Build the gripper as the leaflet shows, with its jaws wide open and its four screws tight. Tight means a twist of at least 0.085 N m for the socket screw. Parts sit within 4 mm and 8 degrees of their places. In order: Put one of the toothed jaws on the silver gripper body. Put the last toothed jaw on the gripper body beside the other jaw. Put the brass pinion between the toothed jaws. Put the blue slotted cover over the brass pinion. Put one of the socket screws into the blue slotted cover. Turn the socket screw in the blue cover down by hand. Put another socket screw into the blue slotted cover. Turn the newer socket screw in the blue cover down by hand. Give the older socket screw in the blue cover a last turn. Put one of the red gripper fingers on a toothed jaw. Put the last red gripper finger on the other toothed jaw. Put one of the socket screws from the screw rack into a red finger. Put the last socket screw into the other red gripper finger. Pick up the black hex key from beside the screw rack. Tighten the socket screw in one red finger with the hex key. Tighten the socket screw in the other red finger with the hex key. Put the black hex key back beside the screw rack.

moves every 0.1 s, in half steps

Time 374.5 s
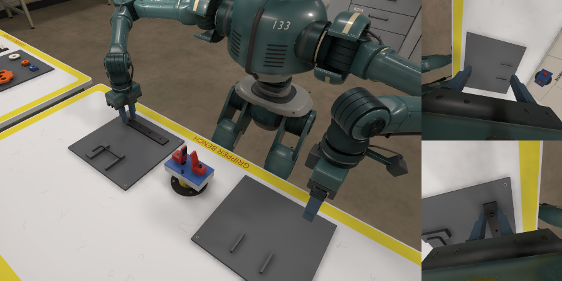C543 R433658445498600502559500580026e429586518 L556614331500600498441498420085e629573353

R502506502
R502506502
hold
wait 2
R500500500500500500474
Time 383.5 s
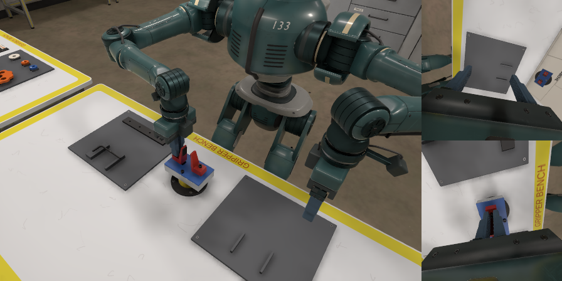C543 R482639387497600502559499581009e438589448 L556614331500600498441498420085e629573353

hold
R498502500
R500504500
R500504498
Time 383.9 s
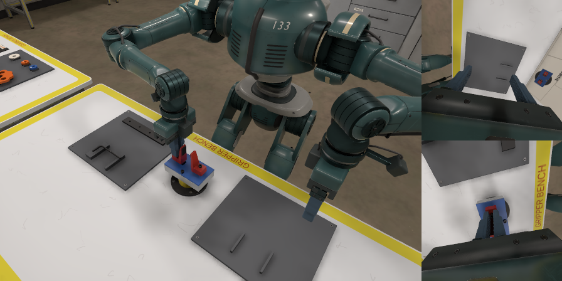C543 R482640387498600502559500580009e438589448 L556614331500600498441498420085e629573353

hold
R500502500
R500504500
R500504500
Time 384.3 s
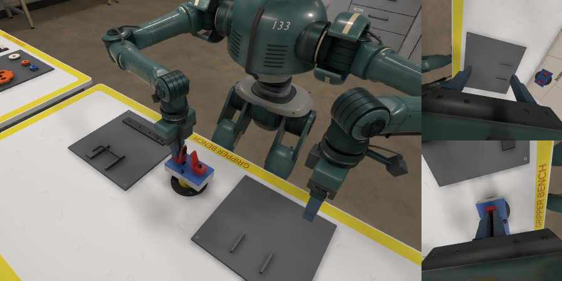C543 R482640387498600502559499581009e438590448 L556614331500600498441498420085e629573353

R500500500
hold
hold
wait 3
R500500500500500500517
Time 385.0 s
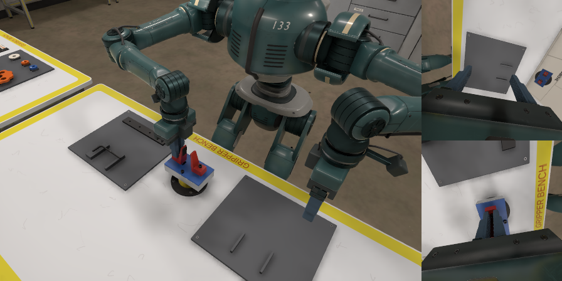C543 R482640387498600503559499580009e438590448 L556614331500600498441498420085e629573353

hold
hold
hold
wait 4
R495496505
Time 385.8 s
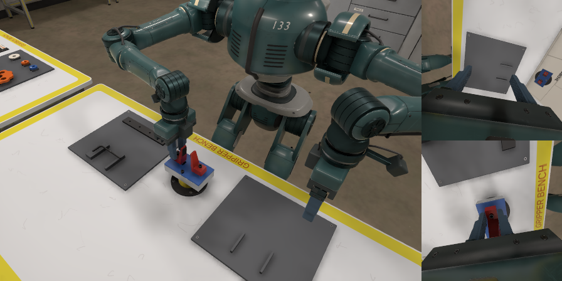C543 R482640387498600503559499580026e438590448 L556614331500600498441498420085e629573353

R487490510
R476484516
R462484520
R445492522
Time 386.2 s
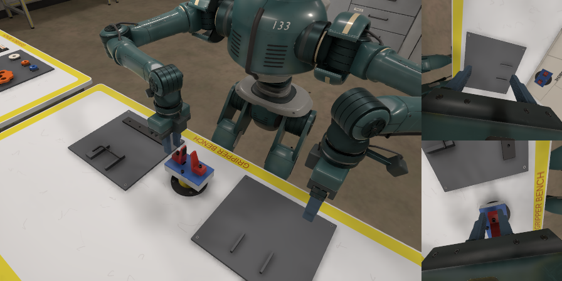C543 R477638390498600502559500581026e435588452 L556614331500600498440498420085e629573353

R433498524
R429502523
R428504521
R429506523
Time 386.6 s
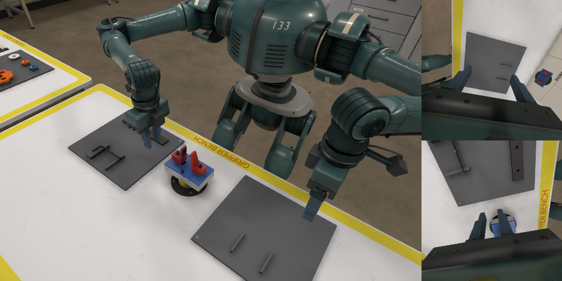C543 R462638395498600502559499581026e430588463 L556614331500600498441498420085e629573353

R429506523
R430506520
R432510518
R432520518
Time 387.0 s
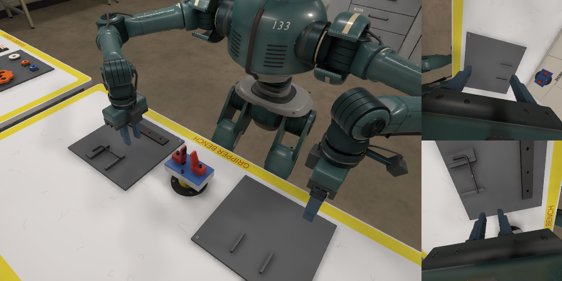C543 R449639399498600502559499581026e427588472 L556614331500600498441498420085e629573353

R432526518
R438532517
R446536516
R461540512
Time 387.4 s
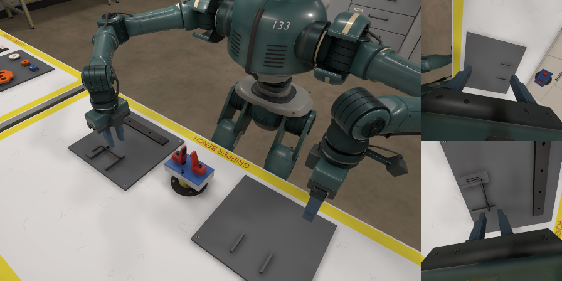C543 R434646402498600503559499581026e426590477 L556614331500600498441498420085e629573353

R471542508
R484534502
R494522501
hold
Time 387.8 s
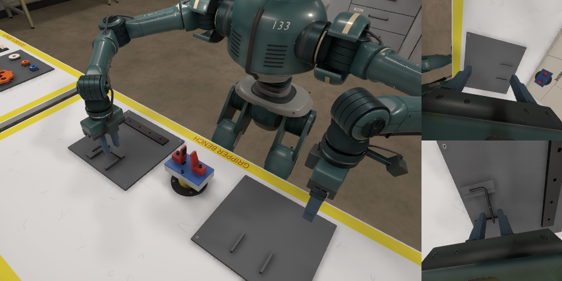C543 R429653403498600503559499580026e426592478 L556614331500600498441498420085e629573353

R502502500
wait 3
R500500500
R500502500
R500506498
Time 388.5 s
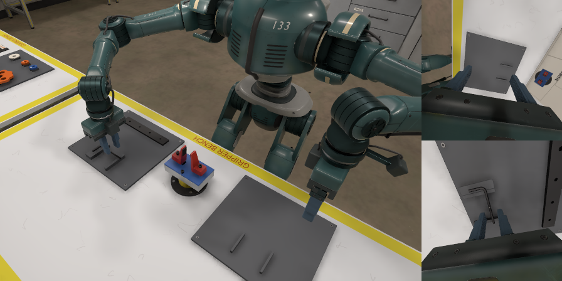C543 R430654403498600502559499580026e426593478 L556614331500600498441498420085e629573353

R500510498
R500512498
R500514498
R500512498
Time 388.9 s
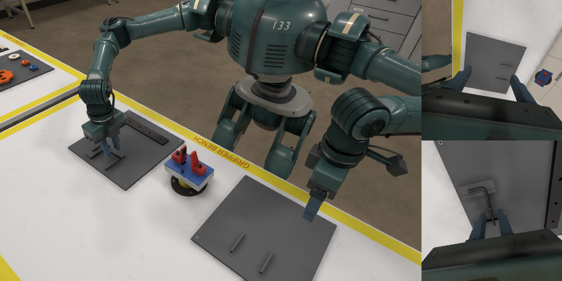C543 R430656403497600503559499581026e426594478 L556614331500600498440498420085e629573353

R500512500
R500512500
R498512500
R498512500
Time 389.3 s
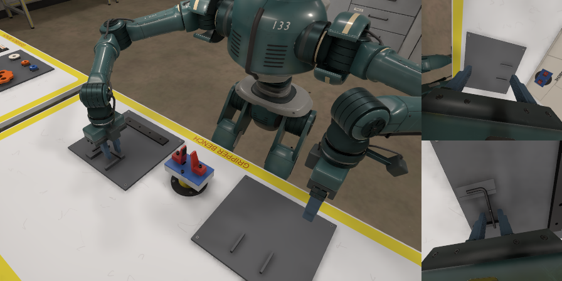C543 R429659403498600503559499581026e427595478 L556614331500600498440498420085e629573353

R498510500
R500506498
R500502498
hold
